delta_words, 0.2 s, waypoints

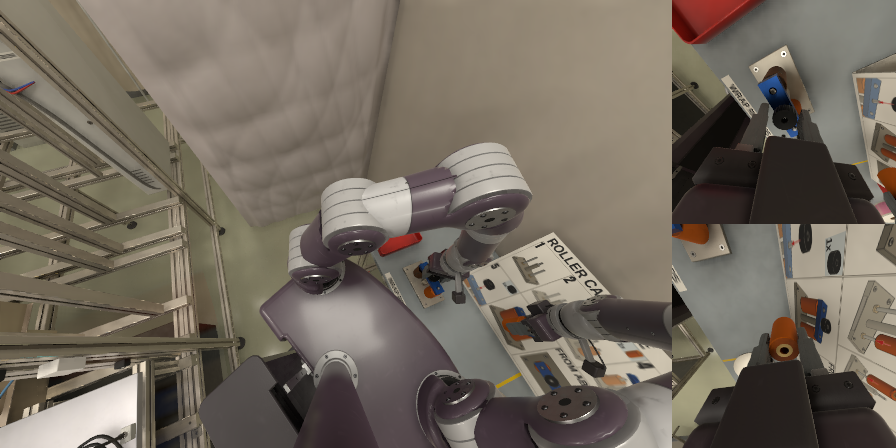R 490 654 35, 0 100 0, 93 0 37, 38. L 304 696 177, 0 100 0, 96 0 -27, 43. Base. Camera 1687, 0 89 46, 100 0 0

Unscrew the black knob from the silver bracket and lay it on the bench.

R right 0 close 14 L right 1 cw 28 B500500500
